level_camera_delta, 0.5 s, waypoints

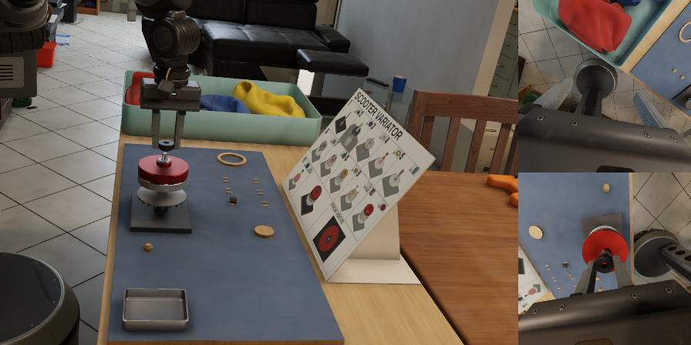R -124 446 1115, 0 100 0, -97 0 -24, 31. L -318 299 1623, 0 100 0, 52 0 -85, 110. Base. Camera 623, 5 40 92, 99 -13 0

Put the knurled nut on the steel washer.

R500506501500500500496 L500500500 B500500500
